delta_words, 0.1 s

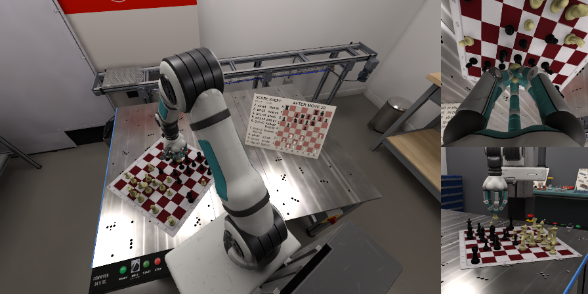R -205 762 547, 0 100 1, -31 -1 95, 8, tips 0 -10 147, 12 -3 147, 8 11 147, -7 10 147, -10 -3 147. Base. Camera 902, 0 78 62, 100 0 0

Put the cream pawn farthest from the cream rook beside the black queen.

R right 10 down 14 near 51 tipnear 1 cw 4 close 8t500512493i484504490m490487491r510485490l514505491 B500500500
